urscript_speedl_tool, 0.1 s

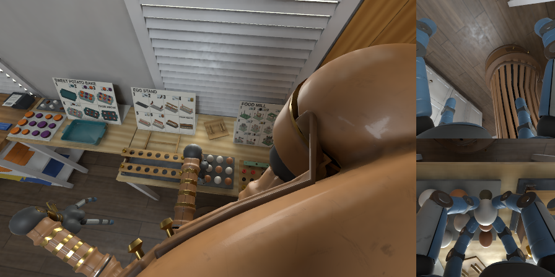R -63 897 287, 0 100 0, -61 0 79, 37, tips 0 -28 178, 28 0 178, 0 29 178, -29 0 178. L -569 859 33, 0 100 0, -7 0 100, 195, tips 0 110 179, 110 0 179, 0 -110 179, -110 0 179. Base. Camera 990, 0 86 50, 100 0 0

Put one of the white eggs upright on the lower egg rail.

speedl(in_tool([0.000, 0.000, 0.000, 0.00, 0.00, 0.00]), a=5) # right
rq_move(226) # right
set_thumb([0.000, 0.000, 0.000]) # right
set_index([0.000, 0.000, 0.000]) # right
set_middle([0.000, 0.000, 0.000]) # right
set_ring([0.000, 0.000, 0.000]) # right
speedl(in_tool([0.000, 0.000, 0.000, 0.00, 0.00, 0.00]), a=5) # left
rq_move(0) # left
set_thumb([0.000, 0.000, 0.000]) # left
set_index([0.000, 0.000, 0.000]) # left
set_middle([0.000, 0.000, 0.000]) # left
set_ring([0.000, 0.000, 0.000]) # left
set_base([0.000, 0.000, 0.00])
